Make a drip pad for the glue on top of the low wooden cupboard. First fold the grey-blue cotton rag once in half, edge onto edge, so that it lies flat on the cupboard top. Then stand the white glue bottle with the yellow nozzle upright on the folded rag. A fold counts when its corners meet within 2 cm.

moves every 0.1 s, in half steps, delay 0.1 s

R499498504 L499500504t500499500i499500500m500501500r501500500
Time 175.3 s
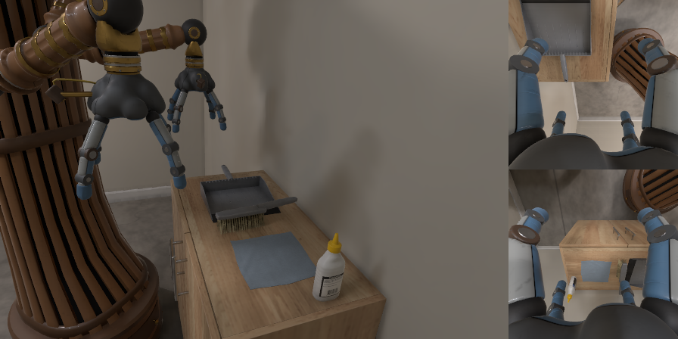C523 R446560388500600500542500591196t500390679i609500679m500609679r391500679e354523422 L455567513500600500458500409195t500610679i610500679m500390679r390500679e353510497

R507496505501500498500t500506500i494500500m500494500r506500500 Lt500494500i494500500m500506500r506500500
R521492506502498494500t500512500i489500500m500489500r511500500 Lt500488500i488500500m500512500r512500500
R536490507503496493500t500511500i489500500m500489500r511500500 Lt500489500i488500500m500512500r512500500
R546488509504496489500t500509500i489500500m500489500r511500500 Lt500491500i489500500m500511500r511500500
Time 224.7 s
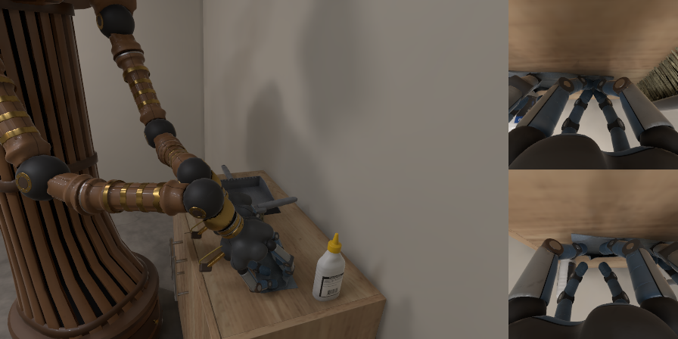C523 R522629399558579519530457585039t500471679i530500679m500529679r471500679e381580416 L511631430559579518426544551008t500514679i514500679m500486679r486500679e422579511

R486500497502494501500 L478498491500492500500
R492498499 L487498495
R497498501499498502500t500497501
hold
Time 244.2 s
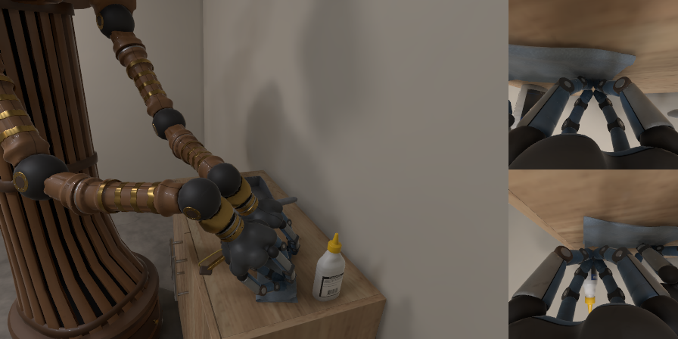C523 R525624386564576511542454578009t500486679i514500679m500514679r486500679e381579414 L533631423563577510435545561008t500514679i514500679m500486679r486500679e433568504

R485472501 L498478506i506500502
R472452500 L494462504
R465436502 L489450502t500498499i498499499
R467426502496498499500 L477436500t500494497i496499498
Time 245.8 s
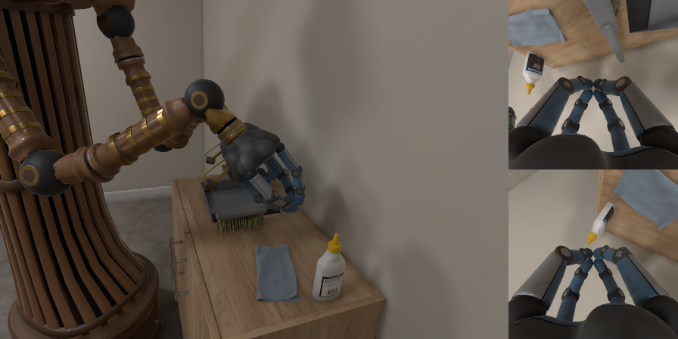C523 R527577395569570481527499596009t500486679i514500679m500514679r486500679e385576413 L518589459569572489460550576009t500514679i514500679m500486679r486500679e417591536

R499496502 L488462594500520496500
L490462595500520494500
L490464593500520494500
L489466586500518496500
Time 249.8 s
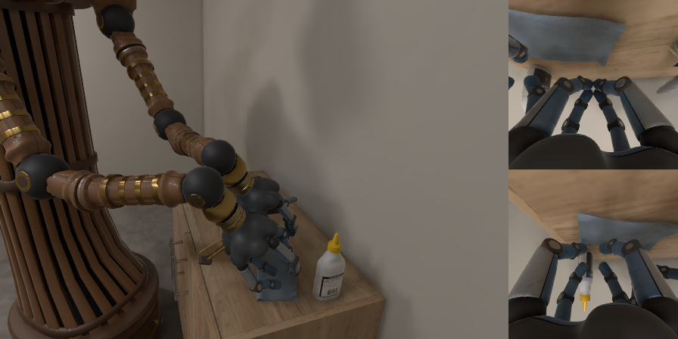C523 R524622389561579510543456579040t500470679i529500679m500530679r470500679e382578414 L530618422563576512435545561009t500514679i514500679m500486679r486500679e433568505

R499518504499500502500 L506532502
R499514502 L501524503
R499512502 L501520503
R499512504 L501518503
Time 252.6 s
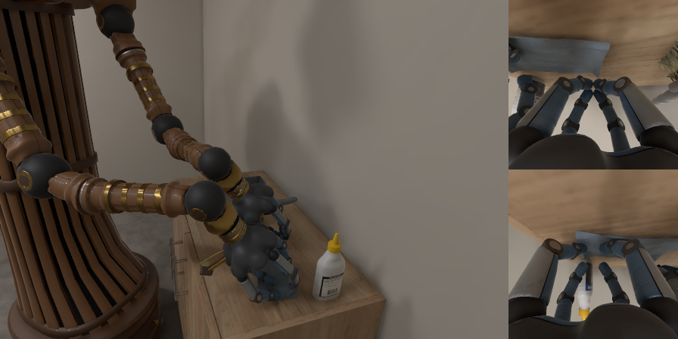C523 R525629390560579510543457579039t500471679i530499679m500530679r470500679e382578415 L526623427563577510435545561008t500514679i514500679m500486679r486500679e429575511

hold
Rt500493503
Rt500492503
L499498502
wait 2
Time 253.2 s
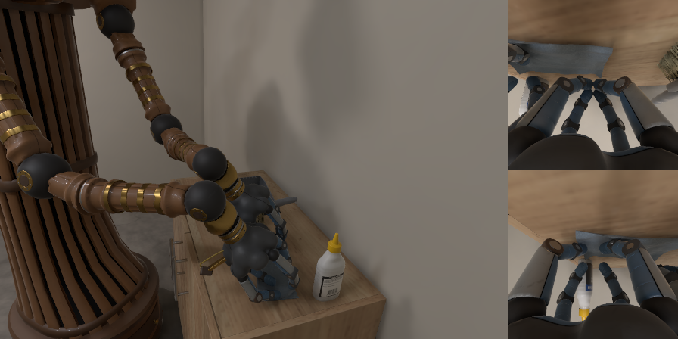C523 R525629390560579510543457579039t500471679i530500679m500530679r470500679e382578415 L524622426563577511435545561008t500514679i514500679m500486679r486500679e429574510

Ri501501500 L501498503
hold
Ri500501500
Ri499500500
Rt500491503
R499498502 L497494503
R499484502 L495488502
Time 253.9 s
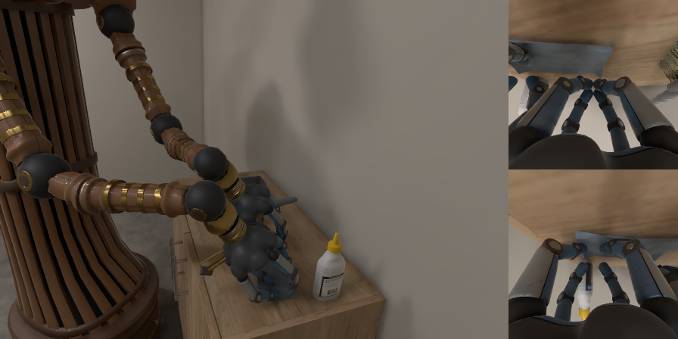C523 R525629390560579510543457579040t500470679i530500679m500530679r470500679e382578415 L524622426563577511435545561008t500514679i514500679m500486679r486500679e429574510

R496468500t500493502 L491480501
R489454500t500499500 L487470501
R486450503t500506498 L486468503
R486460503t500507498 L490474503
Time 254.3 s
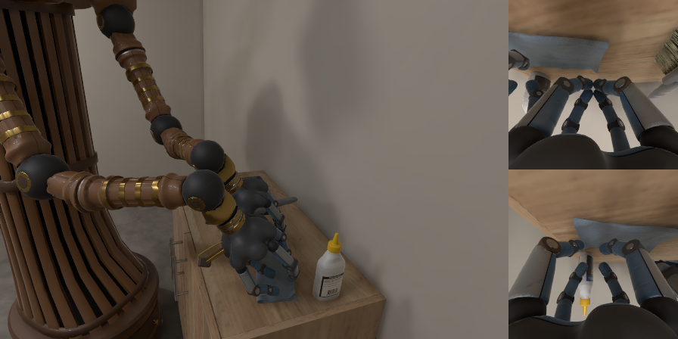C523 R523622389560579510543457579047t500463681i530500679m500530679r470500679e382579414 L522617426563577510435545561008t500514679i514500679m500486679r486500679e428575510

R489476502t500506498 L495486502
R496490500 L497494501
hold
R499498502
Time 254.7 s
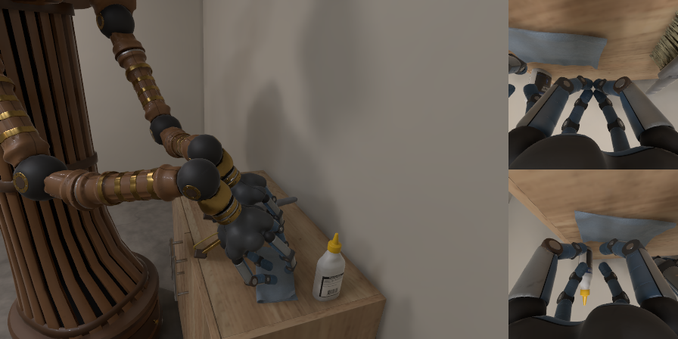C523 R522617389560579510543457579041t500470679i530500679m500530679r470500679e381579414 L521615426563577510435545561008t500514679i514500679m500486679r486500679e428575510

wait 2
R499498504
L499498504
R499498504
hold
R499498504
hold
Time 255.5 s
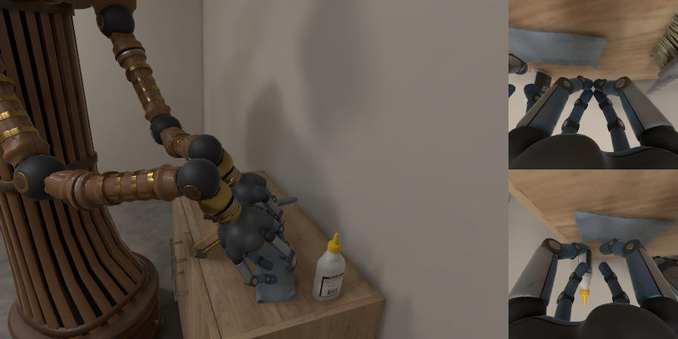C523 R522617390560579510543457579040t500470679i530500679m500530679r470500679e381579414 L521615426563577511435545561008t500514679i514500679m500486679r486500679e428575510

R499496504 L497496501
R500486504496498499500 L491488501
R502472505491496496500 L483476500
R505452508482496495500 L473460503e504498501
R506436513476494495500 L469448509500502500500
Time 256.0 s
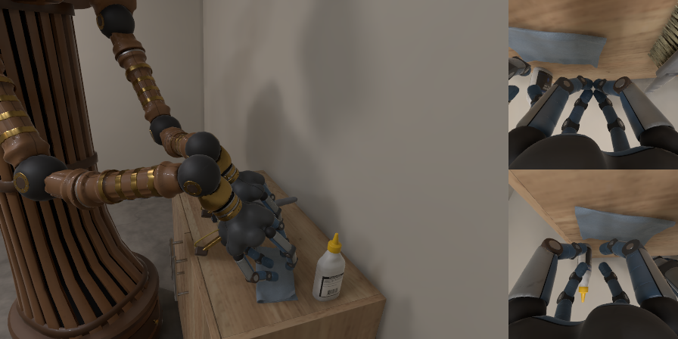C523 R522615390561579509542459581040t500470679i530500679m500530679r470500679e381579414 L519612425563577510435545561008t500514679i514500679m500486679r486500679e428575510

R509422516472492496500 L475448538499508497500
R510416514468490494500 L484452565500514496500
R511412517468490494500 L492458583500518496500
R511414517468492494500 L497460591500520496500
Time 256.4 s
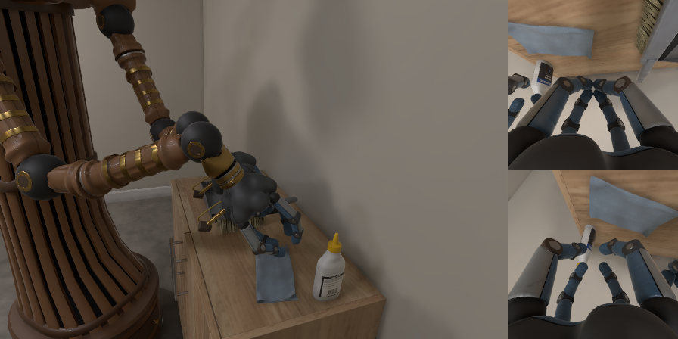C523 R524598392564577496535476590040t500470679i530500679m500530679r470500679e382579415 L514601432565576506440547565008t500514679i514500679m500486679r486500679e425581518

R510422514471492493500 L500462594502520494500
R508434512476492495500 L500462594502520494500
R505450508482494495500 L499462594500520494500
R502466505488496498500 L499462594500520494500
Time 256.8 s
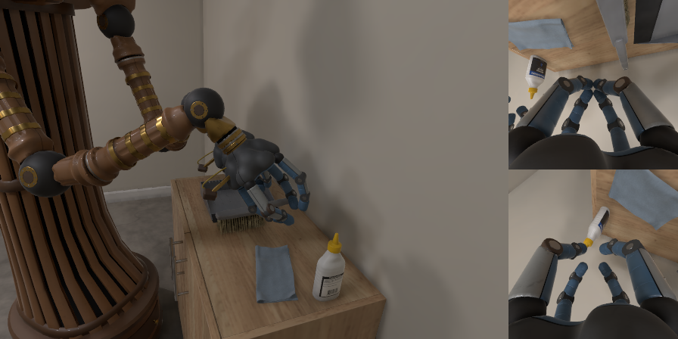C523 R527581395568572484528495596040t500470679i530500679m500530679r470500679e385576414 L514593452568573494453549574008t500514679i514500679m500486679r486500679e417591534

R499484504494498500500 L499462594500520494500
R499494502498500499500 L499460594500520494500
L499462594500520494500
L500462590500520496500
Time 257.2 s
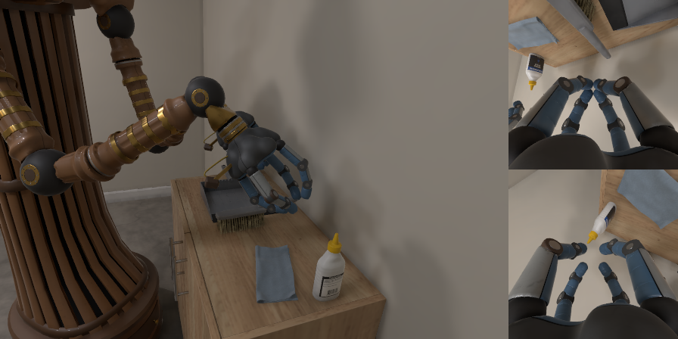C523 R527577395569570481526500596040t500470679i529500679m500530679r470500679e386575413 L513584472569570482468551580008t500514679i514500679m500486679r486500679e407597545

R497498501 L499466581500518496500
L499470570500516496500
L499478553500512496500
L500484534501506498500
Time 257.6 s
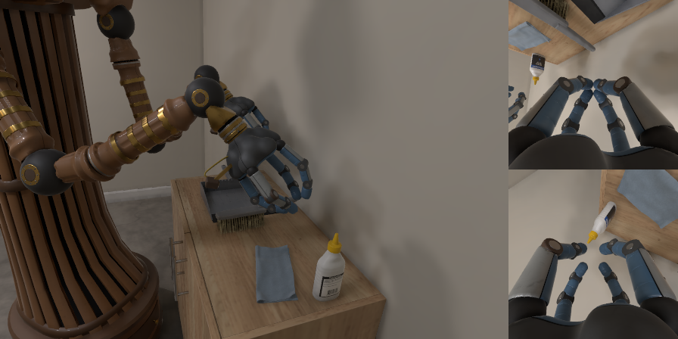C523 R527577395569570481527500596040t500470679i529500679m500530679r470500679e386575413 L513576490568568472482553583008t500514679i514500679m500486679r486500679e401599552

L498492516
L499498504500500500500
hold
hold
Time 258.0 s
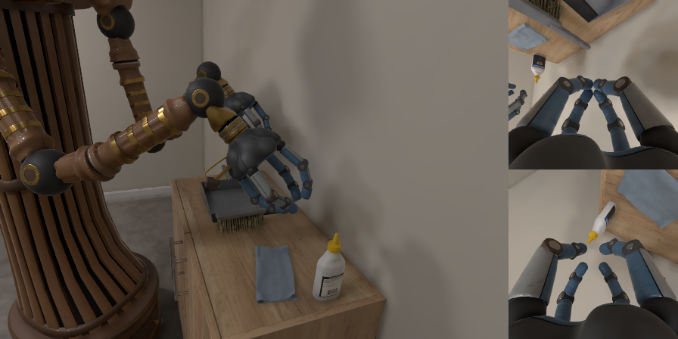C523 R527577395569570481527500596040t500470679i529500679m500530679r470500679e386575413 L514575494568567470485553584008t500514679i514500679m500486679r486500679e401599553

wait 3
R496498499 L496498499
hold
R498498499
hold
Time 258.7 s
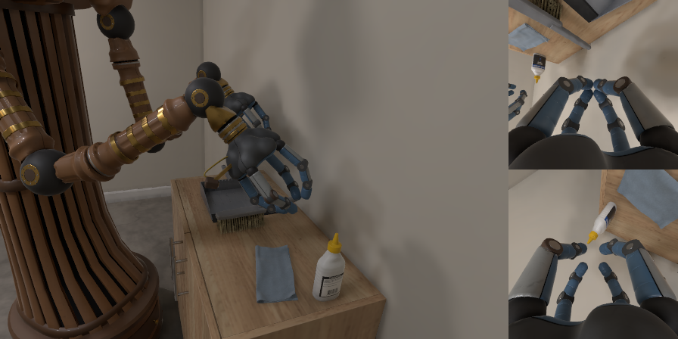C523 R527577395569570481527500596040t500470679i529500679m500530679r470500679e386575413 L513575494568567470485553584008t500514679i514500679m500486679r486500679e401599553

hold
Rt500496502i506500502m500504502r494500502
Rt500477506i534500508m500523506r474500507
Rt500453507i578500501m500552507r427500503
Rt500437501i600500483m500566501r403500486
Rt500446495i576500479m500559494r411500472
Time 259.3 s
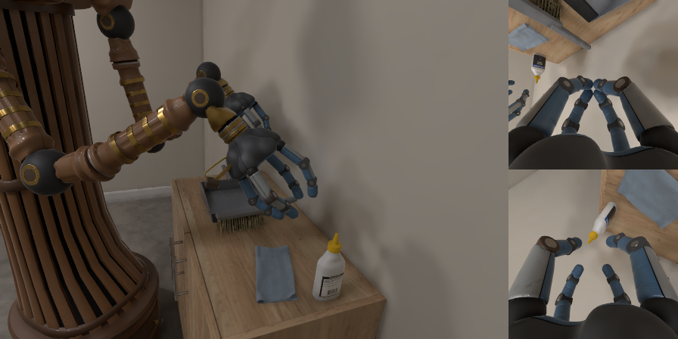C523 R527577395569570481527500596083t500448685i561500687m500550685r444500686e386575413 L513575494568567470485553584008t500514679i514500679m500486679r486500679e401599553

Rt500465493i540500481m500536492
Rt500483495i515500490
Ri506500495r492500493
Ri507500494
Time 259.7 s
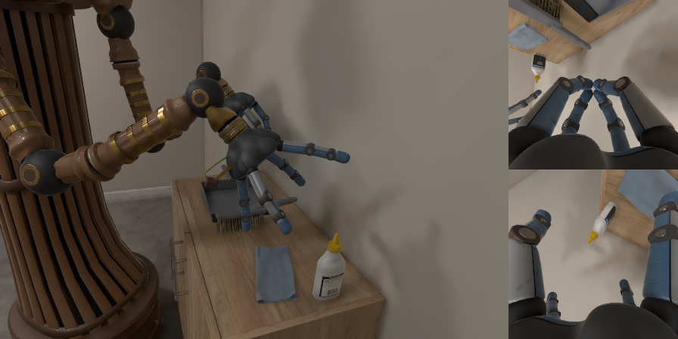C523 R527577395569570481527500596196t500392680i635500667m500608680r357500660e386575413 L513575494568567470485553584008t500514679i514500679m500486679r486500679e401599553

Ri505500496
R501502498t500511500i509500492m500495500
R508508497t500513500i508500493m500489500
R512514496t500512500m500488500
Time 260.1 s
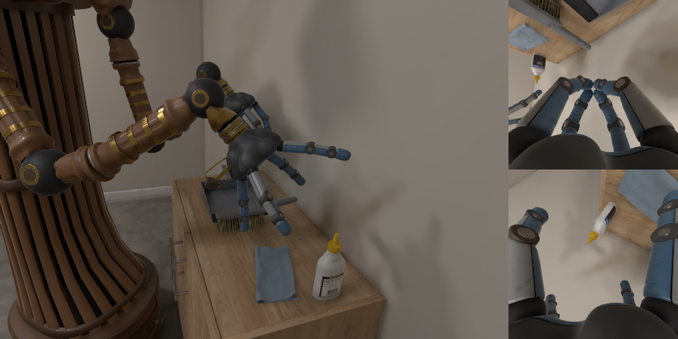C523 R527577395569570481527500596196t500392679i640500663m500608679r355500657e386575413 L513575494568567470485553584008t500514679i514500679m500486679r486500679e401599553

R514516497t500507500m500489500
R516514498t500505500m500489500
R515514495t500504500m500489500 L497498501
R515514495t500505500m500489500
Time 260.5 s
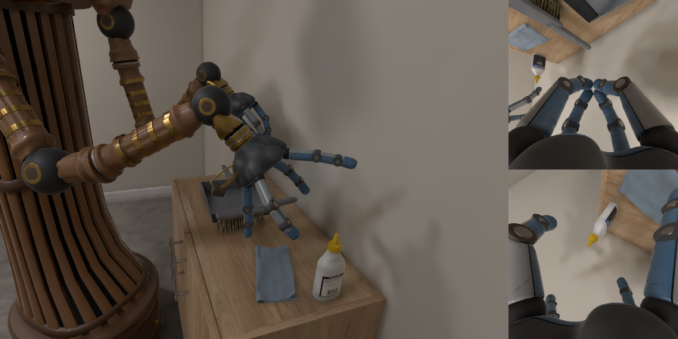C523 R531581394569570481527500596168t500406679i643500661m500593679r355500657e387574413 L514575494568567470485553584008t500514679i514500679m500486679r486500679e401599553

R514516497t500507500m500489500
R514516497t500508500m500489500
R515516495t500508500m500489500
R515516495t500508500m500489500
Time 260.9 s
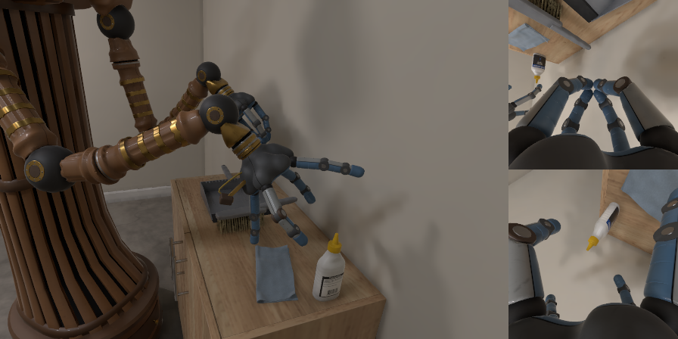C523 R535585393569570481527500596147t500413679i643500661m500580679r355500657e389573413 L513575494568567470485553584008t500514679i514500679m500486679r486500679e401599553

R513516494t500508500m500488500
R515514495t500508500m500488500
R515514495t500508500m500488500
R514514497t500508500m500488500
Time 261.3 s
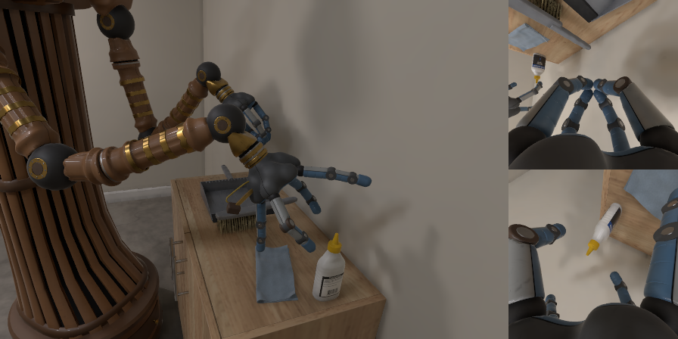C523 R539589391569570481527500596124t500423679i643500661m500566679r355500657e391571413 L513575494568567470485553584008t500514679i514500679m500486679r486500679e401599553

R511516498t500510500m500488500
R509510499t500511500m500487500
R503502499t500512500m500487500
Rt500512500m500487500
